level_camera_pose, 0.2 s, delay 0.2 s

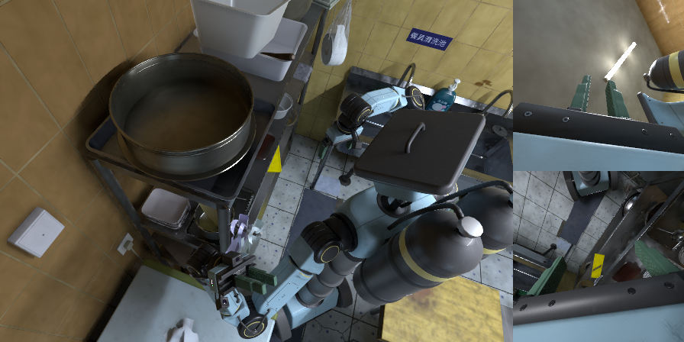R 345 828 648, 0 100 0, -91 0 -42, 110. L 66 642 142, 70 -60 -38, 69 45 56, 26. Camera 1222, 6 83 55, 100 -7 0
R586707412500600500409500458110 L516660285570440462569545556026

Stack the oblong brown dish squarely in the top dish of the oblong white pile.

L511687286551418473581535548026
